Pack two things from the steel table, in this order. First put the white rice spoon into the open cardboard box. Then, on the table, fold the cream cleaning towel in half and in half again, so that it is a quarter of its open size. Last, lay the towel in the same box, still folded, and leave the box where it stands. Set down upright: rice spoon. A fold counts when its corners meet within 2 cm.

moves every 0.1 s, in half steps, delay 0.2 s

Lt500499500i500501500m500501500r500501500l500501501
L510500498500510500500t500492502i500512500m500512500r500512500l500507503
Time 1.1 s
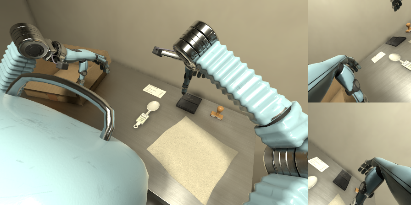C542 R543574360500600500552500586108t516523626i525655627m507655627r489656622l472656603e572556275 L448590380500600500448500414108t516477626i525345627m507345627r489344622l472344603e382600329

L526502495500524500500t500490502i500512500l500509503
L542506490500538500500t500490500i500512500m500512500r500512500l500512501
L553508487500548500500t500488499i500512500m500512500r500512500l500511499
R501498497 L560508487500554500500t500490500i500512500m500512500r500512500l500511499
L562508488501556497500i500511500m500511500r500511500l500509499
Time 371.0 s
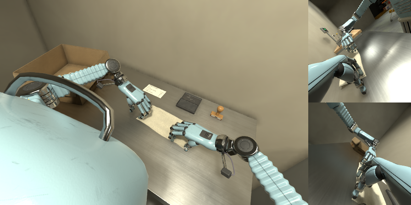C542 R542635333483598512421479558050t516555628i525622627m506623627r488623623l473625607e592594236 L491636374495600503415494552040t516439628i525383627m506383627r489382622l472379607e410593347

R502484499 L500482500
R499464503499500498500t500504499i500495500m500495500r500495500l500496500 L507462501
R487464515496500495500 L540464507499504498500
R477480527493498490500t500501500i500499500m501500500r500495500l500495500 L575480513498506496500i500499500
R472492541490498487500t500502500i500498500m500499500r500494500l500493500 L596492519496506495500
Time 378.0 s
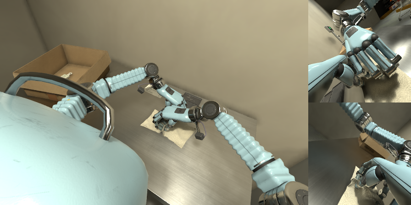C542 R525633351500600500413500549001t516581626i525598627m507599627r489594622l472597607e583588265 L537633370499600500413499549002t517420625i524403626m507400627r489405623l472402607e447594350

R498478501500498500500 L496476502499498498500
R496456502500496500500 L493454503499496498500
R493442503500494500500 L489440505500494500500
R489438505500494500500e493466514 L487436506500494500500
R483438512500496500500e488464518 L481438511500496500500
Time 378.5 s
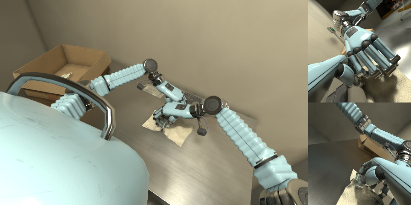C542 R524626351500600500412500547001t516581626i524598627m507599627r489594622l472596607e582586266 L537626370500600500412500547002t517420625i524403626m507400627r489405623l472402607e446592351

R474440516500496500500e483468525 L470440517500496500500
R458446525e474472535 L457448526
R447454530e468474540 L448454531
R441460535e462474543 L441460535
R441464535e459476542 L441464535500500500500
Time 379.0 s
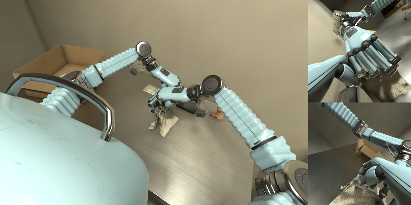C542 R517611356500600500410500544001t516581626i524598627m507599627r489594622l472596607e578577273 L528610375500600500410500544002t517420625i524403626m507400627r489405623l472402607e441584352

R451472528e466482532 L451472528
R466478522 L465478520
R482490510 L482490510
hold
hold
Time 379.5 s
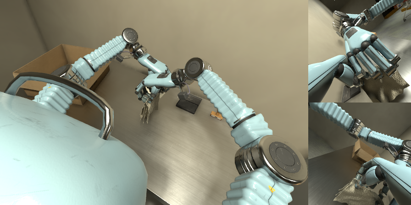C542 R504603364500600499410500544001t516581626i524598627m507599627r489594622l472596607e568571283 L516603383501600500410501544002t517420625i524403626m507400627r489405623l472402607e436579352

hold
hold
hold
hold
hold
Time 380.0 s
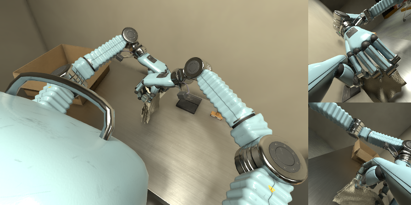C542 R504603364500600500410500544001t516581626i524598627m507599627r489594622l472596607e568571284 L516603383500600500410500544002t517420625i524403626m507400627r489405623l472402607e436579352

R500498500
hold
hold
R499500498
hold
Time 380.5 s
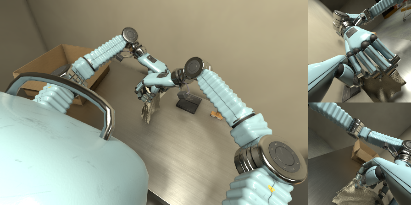C542 R504603364500600500410500544001t516581626i524598627m507599627r489594622l472596607e568571284 L515603383500600500410500544002t517420625i524403626m507400627r489405623l472402607e436579352

hold
hold
hold
hold
hold
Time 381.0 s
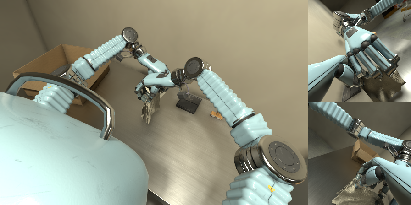C542 R504603364500600500410500544001t516581626i524598627m507599627r489594622l472596607e568571284 L515603383500600500410500544002t517420625i524403626m507400627r489405623l472402607e436579352

hold
hold
hold
hold
hold
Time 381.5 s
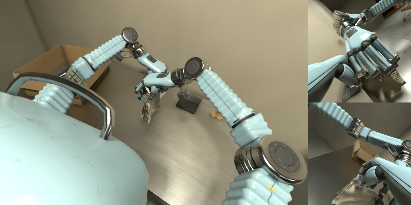C542 R504603364500600500410500544001t516581626i524598627m507599627r489594622l472596607e568571284 L515603383500600500410500544002t517420625i524403626m507400627r489405623l472402607e436579352

R519516488 L519516488
R538532477 L538532477
R554538468 L554538468e513518499
R558536464 L560534463
R557540462 L558538464
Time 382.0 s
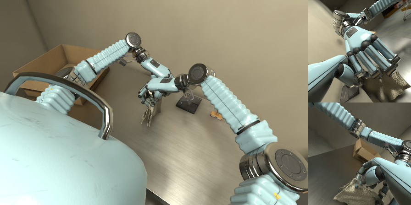C542 R509607361500600500410500544001t516581626i524598627m507599627r489594622l472596607e571574281 L521607380500600500410500544002t517420625i524403626m507400627r489405623l472402607e437581352

R556546464e534524457 L556546464
R554552468e530524459 L554552468
R550556469e524530461 L550554469
R550558469e523530462 L550558469
R550556469 L550554469
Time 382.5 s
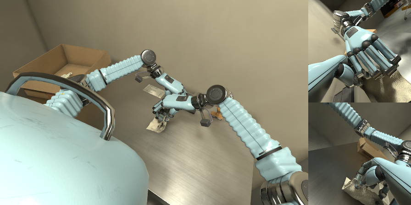C542 R525620351500600500410500544001t516581626i524598627m507599627r489594622l472596607e581581269 L536620371500600500410500544002t517420625i524403626m507400627r489405623l472402607e443587351

R548550470 L548550470
R546540471 L546538471
R539526474 L539526474
R532514479 L531514480
R519506488 L517506488
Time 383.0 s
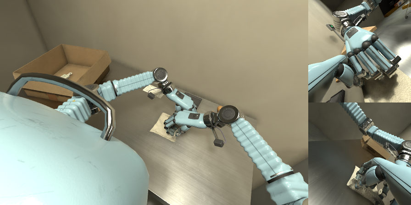C542 R538633343500600500410500544001t516581626i524598627m507599627r489594622l472596607e586589258 L550633363500600500410500544002t517420625i524403626m507400627r489405623l472402607e452595349

hold
L500498500
R498500501
hold
R498498501
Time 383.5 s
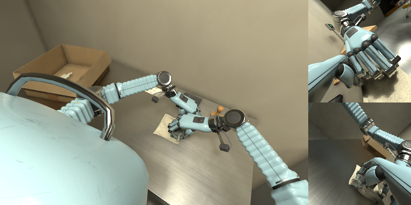C542 R541634341500600500410500544001t516581626i524598627m507599627r489594622l472596607e588590255 L553634361500600500410500544002t517420625i524403626m507400627r489405623l472402607e455596348

R491480504502500505500 L491480504502500504500
R482458510505500511500 L481458511504500509500e494460507
R475442513506500515500 L475440513507500512500e495446509
R471436515509500516500 L472434517508500514500e501444506
R467438519510500518500 L465438520507500516500e500446504
R462440523508500518500 L460440524507500516500e499446503
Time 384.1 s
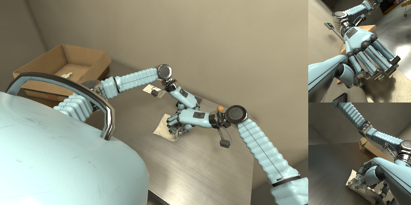C542 R538627343493600503410493544001t516581626i524598627m507599627r489594622l472596607e587589256 L549626363495600503410494544002t517420625i524403626m507400627r489405623l472402607e454589349

R452448530508500518500 L452448530507500516500
R441458535509500520500e484506529 L442456536507500516500
R435466537511500519500 L434466538508500518500
R433470540510500518500 L431470541508500518500
R431472541509500520500 L433470540508500518500
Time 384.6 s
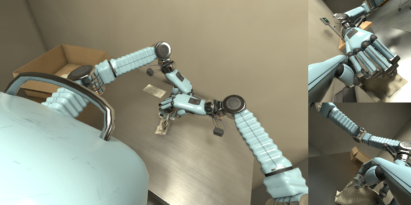C542 R525612351476596511413474542001t516581626i524598627m507599627r489594622l472596607e584589262 L537612370480597510412478543002t517420625i524403626m507400627r489405623l472402607e452576350

R432474539509500520500 L433472540508500518500
R443478534509502516500 L441478535506500515500
R457484526507502512500e481510521 L455482526507500510500
R475492513 L474490516503500507500
R491498504502500504500
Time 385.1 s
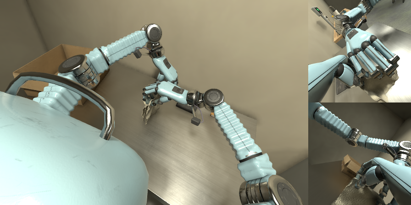C542 R507604362461590518419457539001t516581626i524598627m507599627r489594622l472596607e576594273 L518604382466592517417462540002t517420625i524403626m507400627r489405623l472402607e449568350

L502500499501500502500
L501500497
hold
hold
hold
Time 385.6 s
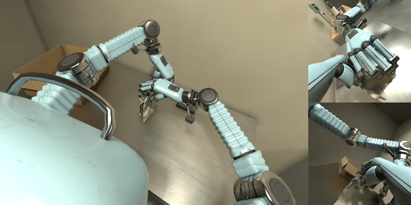C542 R503603364457588520421453539001t516581626i524598627m507599627r489594622l472596607e575595274 L515603384462591518418458540002t517420625i524403626m507400627r489405623l472402607e448567350

hold
hold
hold
hold
hold
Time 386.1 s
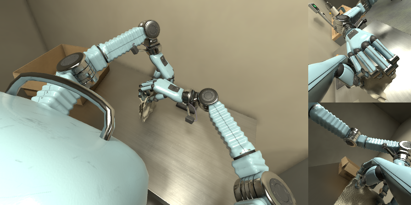C542 R503603364457588520421453539001t516581626i524598627m507599627r489594622l472596607e575595274 L515603384462591518418458540002t517420625i524403626m507400627r489405623l472402607e448567350

hold
hold
hold
hold
hold
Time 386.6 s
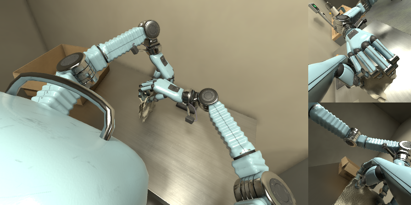C542 R503603364457588520421453539001t516581626i524598627m507599627r489594622l472596607e575595274 L515603384462591518418458540002t517420625i524403626m507400627r489405623l472402607e448567350

hold
hold
hold
hold
hold
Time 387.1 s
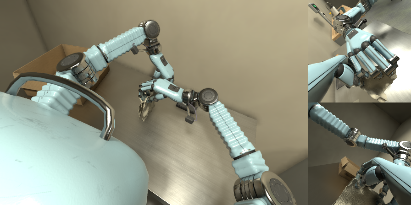C542 R503603364457588520421453539001t516581626i524598627m507599627r489594622l472596607e575595274 L515603384462591518418458540002t517420625i524403626m507400627r489405623l472402607e448567350

hold
hold
hold
hold
hold
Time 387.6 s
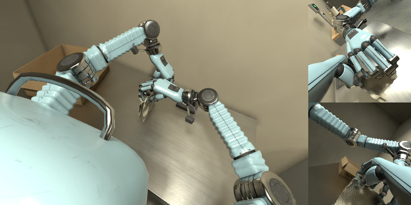C542 R503603364457588520421453539001t516581626i524598627m507599627r489594622l472596607e575595274 L515603384462591518418458540002t517420625i524403626m507400627r489405623l472402607e448567350

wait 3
R503502497 L503500497
R517514488 L517514488
R532530479 L534530478
R548536470 L551536471e521512497
R556536464 L557536466
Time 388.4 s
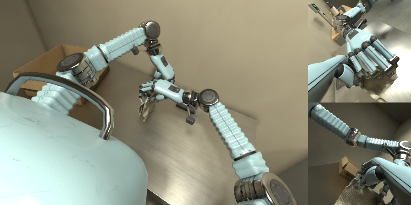C542 R505604363457588520421453539001t516581626i524598627m507599627r489594622l472596607e576596273 L516604383462591518418458540002t517420625i524403626m507400627r489405623l472402607e449567350

R558540464 L556538464
R555546465e518522457 L553546466
R552550469e515520460 L552550469
R550552469e511522465 L550550469
R550554469 L550552469
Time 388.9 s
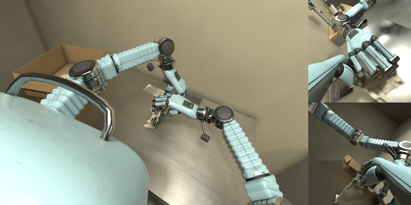C542 R519615354457588521421453539001t516581626i524598627m507599627r489594622l472596607e581603262 L531615374462591518418458540002t517420625i524403626m507400627r489405623l472402607e456572349

R548552470 L548552470
R546546471 L546544471
R543536473 L544534472
R538522477 L538522477
R529512481 L531512480
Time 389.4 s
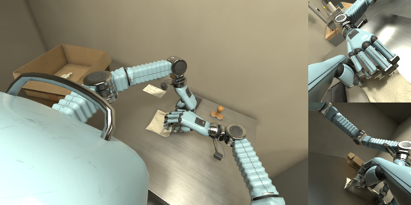C542 R534630345457588521421452539001t516581626i524598627m507599627r489594622l472596607e584610251 L546630365462591518418458540002t517420625i524403626m507400627r489405623l472402607e468580345

R515504489 L517502488
R505502496
R500500500
L498500501
hold
